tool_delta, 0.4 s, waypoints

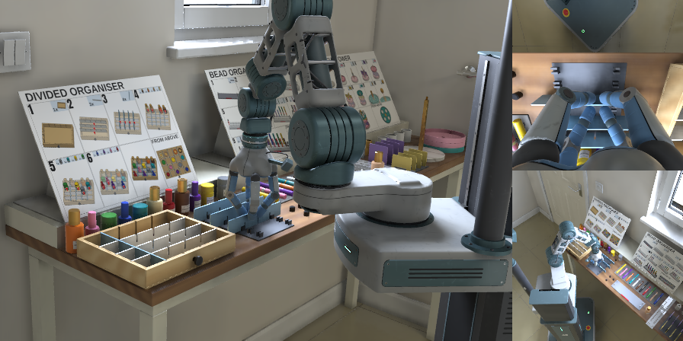R 17 545 1496, 0 100 0, -99 0 -11, 17, tips 0 -18 157, 18 0 157, 0 18 158, -18 0 157. Base. Camera 589, 1 29 96, 100 -5 0

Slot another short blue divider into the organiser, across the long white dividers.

R501500502500500500501t500500500i500500500m500500500r500500500 B500500500
